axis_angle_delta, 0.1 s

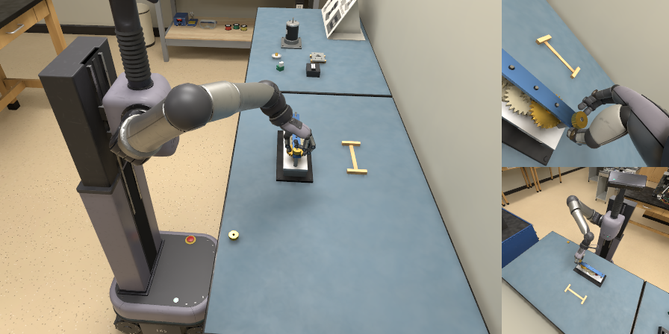R 487 -40 100, -1 -1 -100, 99 -13 -1, 31, tips 12 18 104, 20 61 105, 6 61 105, -8 34 55. Base. Camera 414 -879 770, -5 75 -66, 100 8 0

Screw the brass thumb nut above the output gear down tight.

position: 0.0 0.0 0.0; rotation: 0.01 -0.02 1.00 23.0; gripper: 1.4; thumb: 0.0 1.1 0.0; index: 0.0 -1.1 0.0; middle: 0.0 -1.1 0.0; ring: 0.0 0.0 0.0
base: 0.0 0.0 0.0
